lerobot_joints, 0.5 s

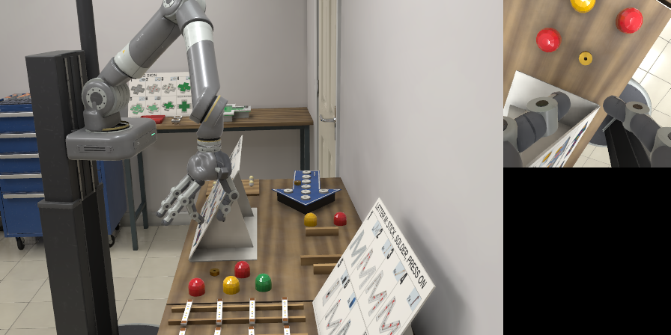R joints 2 44 -45 107 24 56 64, 473 -321 168, -3 -1 -100, -82 -57 3, 33, tips 0 -30 176, 30 125 157, 0 27 178, -30 124 157. Torso joints 862. Base. Camera 873 -1678 700, -20 94 -28, 98 20 -3
{"j1.pos": 2.4, "j2.pos": 43.5, "j3.pos": -44.7, "j4.pos": 106.6, "j5.pos": 23.6, "j6.pos": 55.7, "j7.pos": 63.8, "grip.pos": 22, "thumb_x.pos": 0.0, "thumb_y.pos": -29.6, "thumb_z.pos": 176.1, "index_x.pos": 30.3, "index_y.pos": 124.8, "index_z.pos": 156.8, "middle_x.pos": 0.0, "middle_y.pos": 27.1, "middle_z.pos": 178.2, "ring_x.pos": -30.3, "ring_y.pos": 124.4, "ring_z.pos": 156.7, "t1.pos": 861.5, "forward.pos": 0.0, "left.pos": 0.0, "turn_left.pos": 0.0}

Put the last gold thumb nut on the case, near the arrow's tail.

{"j1.pos": 6.9, "j2.pos": 51.9, "j3.pos": -37.8, "j4.pos": 106.4, "j5.pos": 34.4, "j6.pos": 45.6, "j7.pos": 61.7, "grip.pos": 22, "thumb_x.pos": 0.0, "thumb_y.pos": -29.5, "thumb_z.pos": 176.2, "index_x.pos": 30.3, "index_y.pos": 125.3, "index_z.pos": 156.7, "middle_x.pos": 0.0, "middle_y.pos": 27.7, "middle_z.pos": 178.2, "ring_x.pos": -30.3, "ring_y.pos": 123.8, "ring_z.pos": 157.4, "t1.pos": 861.6, "forward.pos": 0.0, "left.pos": 0.0, "turn_left.pos": 0.0}
